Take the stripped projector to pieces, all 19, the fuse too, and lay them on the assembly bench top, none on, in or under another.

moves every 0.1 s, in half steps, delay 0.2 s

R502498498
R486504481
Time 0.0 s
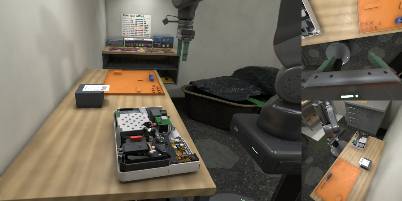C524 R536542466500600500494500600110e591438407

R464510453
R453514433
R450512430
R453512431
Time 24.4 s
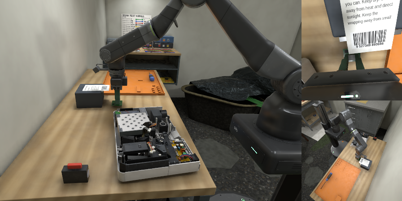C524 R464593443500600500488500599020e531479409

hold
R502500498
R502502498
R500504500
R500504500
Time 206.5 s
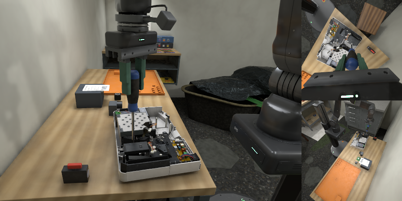C524 R490541350501600501430501428033e572445369

R502498502502608500500
R500498502500608502500
R502498502500608502500
R504498502500608500500
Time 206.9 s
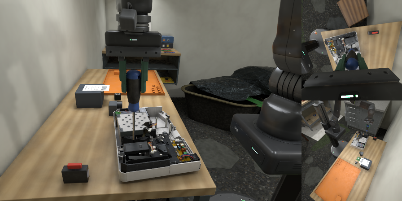C524 R490541350501600501400501502033e573445369

R504498500500608500500
R502498502500608500500
R502498502500606500500
R502498502502606500500
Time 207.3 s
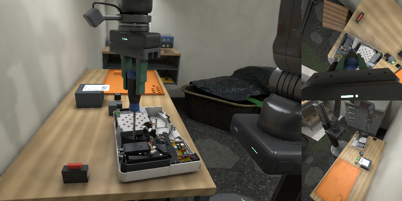C524 R491540350501600501433500575033e573444369

R502498500502608502500
R502498500500608502500
R504498502500608502500
R502498502500608500500
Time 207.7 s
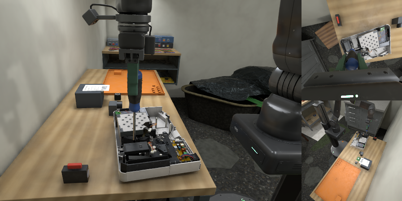C524 R490540350501600501498499600033e573445369

R502498502500608500500
R502498502500608502500
R504498500502608502500
R504498500500600500500
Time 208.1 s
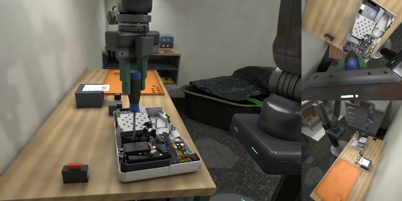C524 R490540350501600501579499561033e573444369

R502498500500562500500
hold
hold
R502498502500500500500
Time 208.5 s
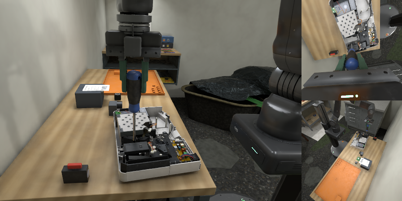C524 R491540350501600501600499499033e573444369

hold
R500502502
R500506502
R500510502
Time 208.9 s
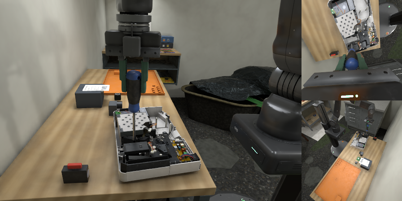C524 R491540350501600501600499497033e573444369

R502508502500494500500
R504504502500456500500
R504502502498414500500
R504502502500396500500
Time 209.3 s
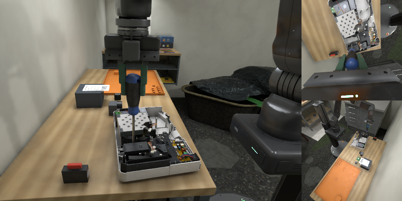C524 R490542350501600501600499504033e572445368

R502502502500392500500
R502502502500390498500
R500502502500390498500
R502502502500392500500
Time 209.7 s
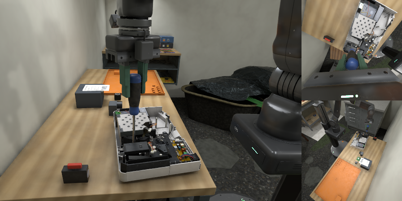C524 R490542350500600500569499573033e572445369

R502500502500392500500
R502500502500392500500
R502502502500392500500
R502502502500392500500
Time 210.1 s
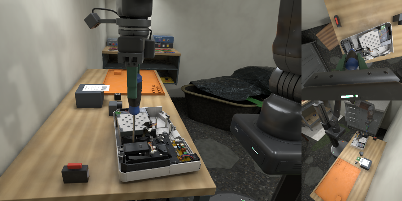C524 R490542350500600500504500600033e572445369

R502502500500392500500
R502502500502392500500
R502502502500390500500
R502502504500390500500
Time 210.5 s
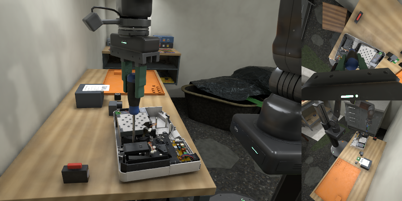C524 R490542350501600500423501564033e572445369

R502502502500392500500
R502502502502392500500
R502502502500392500500
R502502504500392500500
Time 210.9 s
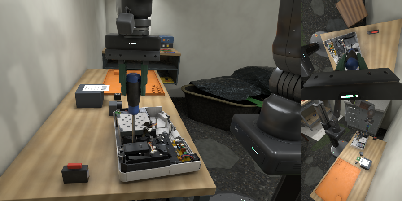C524 R490542350501600500401501487033e572445369

R502502502500392500500
R502502502500392500500
R502502502500392500500
R502502502500392500500
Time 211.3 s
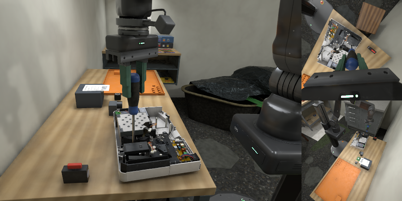C524 R491542350501600500442501419033e572445369

R502502502500400502500
R502502502500436502500
hold
R500502502
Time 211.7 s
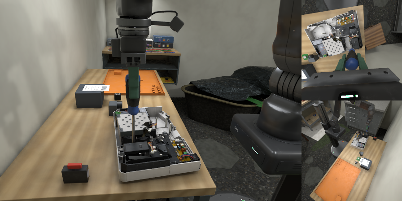C524 R491542350501600500507500400033e572445368

R500502502500500500500
hold
hold
R502498502
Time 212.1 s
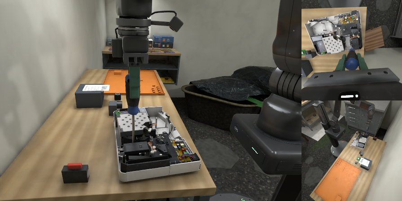C524 R491542350501600500518500402033e572445369

R502492502
R502488502
R502486502500508502500
R502490502500546502500
R502496500502586500500
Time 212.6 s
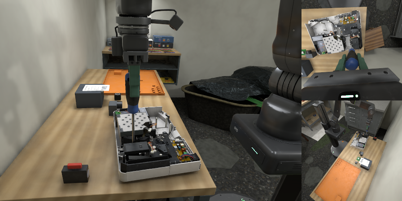C524 R490541350501600500517500402033e572445369

R500500500502604500500
R502500500500606502500
R504498502500606502500
R502498502500608500500
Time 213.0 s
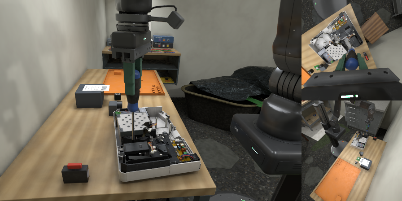C524 R490540350501600501474501404033e572445369

R500498502500608500500
R502498504502608500500
R504498504502608500500
R504498502500608502500
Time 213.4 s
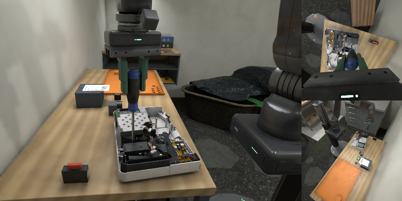C524 R490540350501600500407501462033e573445369

R502498500500608502500
R502498500500606500500
R502498500500606500500
R502498502502608500500
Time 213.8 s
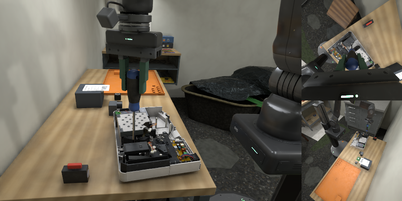C524 R491540350500600501409500542033e573444369

R502498502502608500500
R502498502500608502500
R502496502500608502500
R502496502500608500500
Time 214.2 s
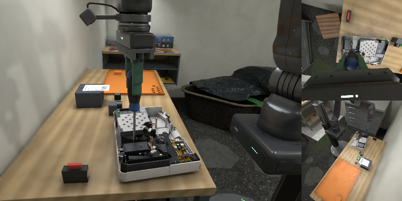C524 R490540350501600501469499595033e573445369

R500498500500608500500
R502498500500608502500
R504498502502606502500
R504498502500606500500
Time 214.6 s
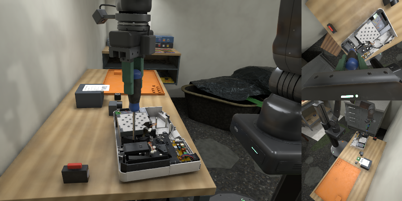C524 R490540350501600501549499587033e572445369

R502498500500608500500
R502498500500602502500
R502498500500562502500
R502498502500520500500
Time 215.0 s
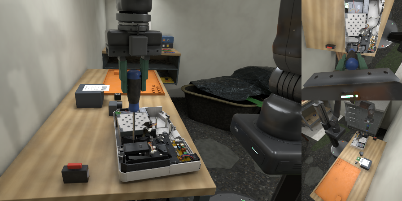C524 R490540350501600500597499524033e573444369

R502498502
R502498502500500500500
hold
R502502502
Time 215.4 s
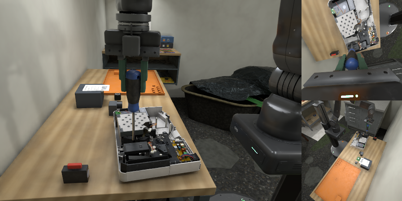C524 R490540350501600500600499497033e573444369

R502508502
R502510502
R502508502500494500500
R502504502500456500500
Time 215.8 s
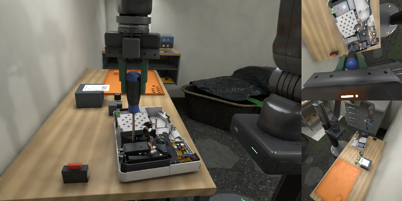C524 R490542350501600500600499497033e572445369

R504504502500414500500
R504502502500396500500
R504502502500392500500
R502502502500392498500
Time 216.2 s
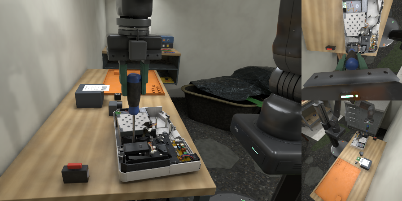C524 R490542350500600501592499539033e572445369

R502502500500392498500
R502502500500392498500
R502502502500390498500
R502502502500390498500
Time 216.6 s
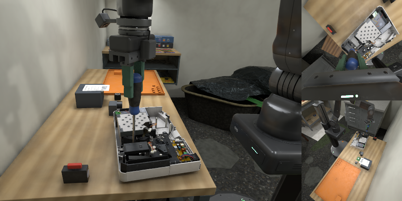C524 R490542350500600501535499594033e572445369

R502502502500392498500
R502502502500392500500
R502502504500392500500
R502502504500392500500
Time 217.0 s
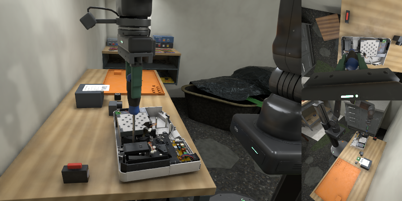C524 R490542350501600500455500589033e572445369

R502502502502392500500
R502502502502392500500
R502502504500390500500
R502504504500390500500
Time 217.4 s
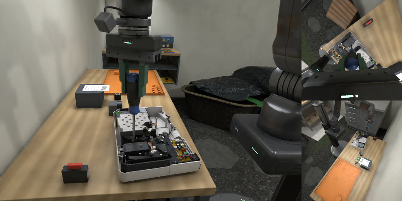C524 R490542350501600500404501528033e572445369

R500504502502392500500
R500502502502392500500
R500502504500392500500
R500502504500392502500
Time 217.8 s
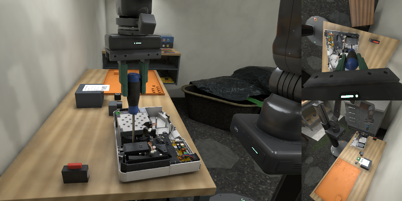C524 R490542350501600500414501449033e572445369

R502502504500392502500
R502504504500392502500
R502504504500398502500
R500504502502436502500
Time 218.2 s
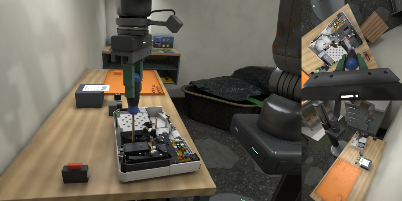C524 R491542350501600500478500402033e572445369

R500504502502478500500
hold
hold
R502498502
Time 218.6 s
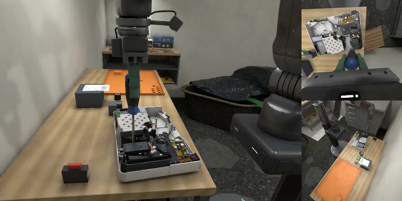C524 R490542350502600500517500401033e572445369

R502492502502500502500
R502486502
R500484504500508502500
R502490502500546500500
R504496502500586500500
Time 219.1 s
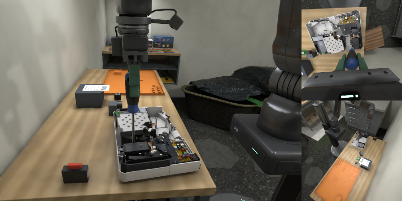C524 R490541350501600501517500401033e572445369

R504498500500602502500
R502498502502606502500
R502498502502608500500
R502500502500608500500
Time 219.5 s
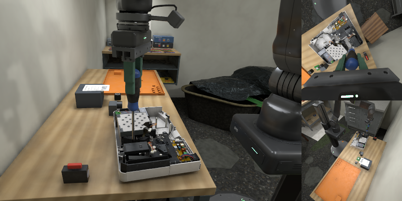C524 R491540350501600500464501407033e573444369

R502500502500608502500
R504498502500608502500
R502498500500606500500
R502498500500606500500
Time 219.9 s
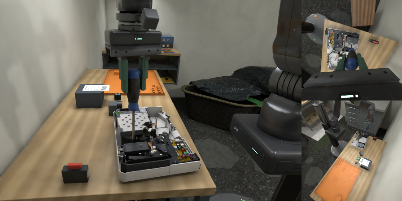C524 R490540350501600501407501463033e573444369

R502498500502608500500
R502498500502608500500
R502498502500608500500
R502498502500608502500
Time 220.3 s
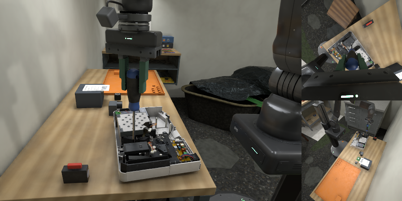C524 R491540350501600501409500542033e573444369

R502498502500608502500
R502498502500608500500
R502500504500608500500
R502500504502608500500
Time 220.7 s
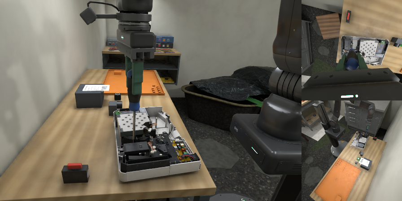C524 R490540350501600501469500595033e573444369

R502498502502606502500
R502496500500606502500
R502496500500608502500
R502498500500608500500
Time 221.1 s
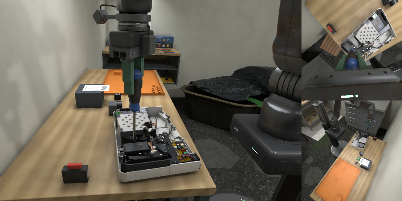C524 R490540350501600501549499587033e573444369

R502500500500608500500
R502498502500600502500
R502498502500562502500
R502498502500522500500
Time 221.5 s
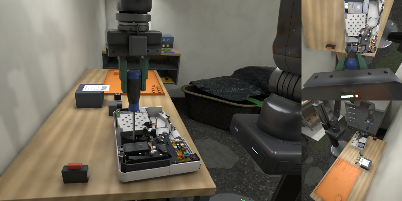C524 R490540350501600501597499524033e573445369

hold
hold
R502502500
R504508500
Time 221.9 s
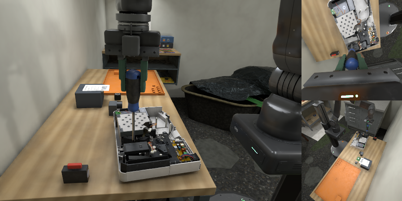C524 R490540350501600500600499496033e573444369

R504510500
R502508500500494500500
R502504500500456500500
R504504502500414500500
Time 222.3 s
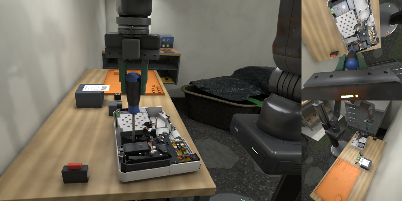C524 R490542350501600501600499496033e572445369

R504502502498396500500
R502502502498394498500
R502502502500394498500
R502502502500392498500
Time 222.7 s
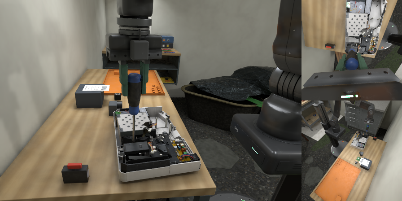C524 R491542350500600501588499547033e572445369

R502504502500392500500
R502504502500394498500
R502502502500394498500
R504502502500392500500
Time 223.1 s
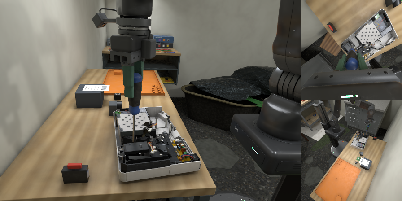C524 R490542350501600500536499593033e572445369

R504502502500392500500
R502504502500392498500
R500504502500394498500
R502502502500394500500
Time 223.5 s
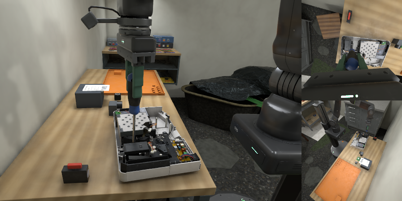C524 R491542350500600500458500591033e572445369

R502504502500392500500
R502504502500392500500
R502504502500392500500
R502504502500392500500
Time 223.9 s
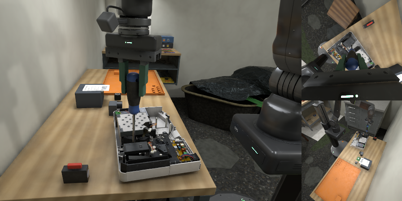C524 R490542350501600500403501522033e572445369

R502504502500394500500
R502504504500402500500
R502504504500438500500
R502504502502476502500
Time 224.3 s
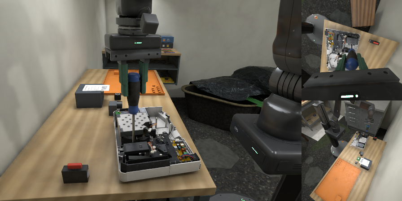C524 R491542350501600500416501445033e572445369

hold
hold
R500504504500456500500
R500506504500418500500
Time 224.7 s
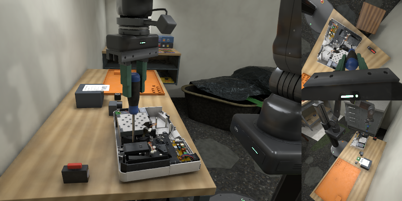C524 R491542350501600500435501424033e572445369

R500506502500440500500
hold
hold
hold
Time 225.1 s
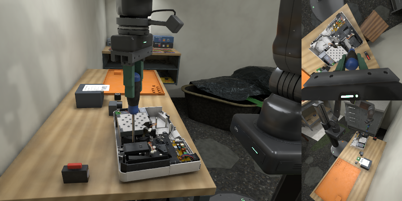C524 R491542350501600500468501405033e572445369

R500504502500472500500
R500504502500442500500
R502504502500434502500
R502504502500438502500
